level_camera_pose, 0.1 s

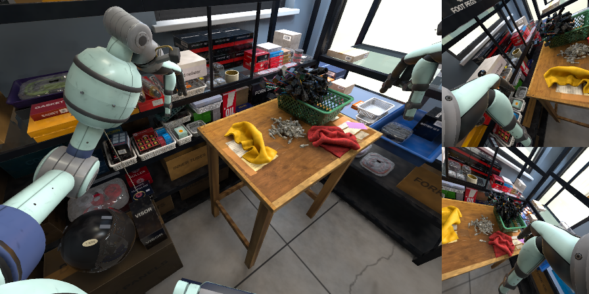R 385 207 375, 0 100 0, 20 0 98, 72, tips 15 -12 123, 16 105 124, 6 43 75, -10 40 66. L -129 270 486, 0 100 0, -20 0 -98, 96, tips 15 12 123, 21 -106 124, 4 -105 125, -13 -107 122. Camera 1206, 0 68 73, 100 0 0
R596552344500600500520500598072t500500500i500500500m500500500r500500500 L468567371500600500480500402096t500500500i500500500m500500500r500500500

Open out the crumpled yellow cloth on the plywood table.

Rr500500499 L468567371500600500480500402080i495500500m501551474r501553481
